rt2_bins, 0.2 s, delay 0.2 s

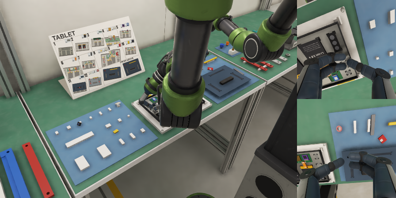R 504 -310 103, 0 0 -100, 0 -100 0, 8, tips 0 -13 129, 12 12 131, -12 12 131. L 411 36 42, 2 6 -100, 42 91 6, 0, tips 0 9 130, 12 -10 132, -12 -6 130. Base. Camera -180 516 722, 61 -47 -64, -60 -80 2

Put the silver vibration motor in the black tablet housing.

0 128 128 128 128 128 128 239 128 128 128 128 128 128 128 128 128 128 128 122 128 128 128 254 128 128 128 128 128 128 128 128 128 128 128 128
